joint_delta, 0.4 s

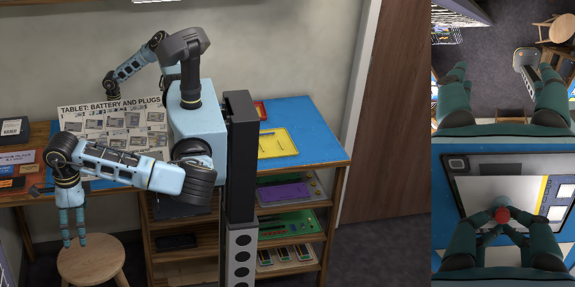R joints -2 100 -41 84 -71 50 -17, 313 -606 897, 0 0 -100, -100 0 0, 4, tips 19 -10 130, 19 10 130, -19 4 131, -19 -6 131. L joints -1 121 20 96 123 -103 106, 387 408 1290, 0 0 -100, 0 -100 0, 112, tips 19 66 131, 19 -66 131, -19 -66 131, -19 66 131. Torso joints 789. Base. Camera 207 1409 2227, -13 -80 -59, -99 16 1

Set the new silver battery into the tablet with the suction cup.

R494483509495480498510496t500521489i500466475m500464471r500536472 L501499500500500500500500 B500500500
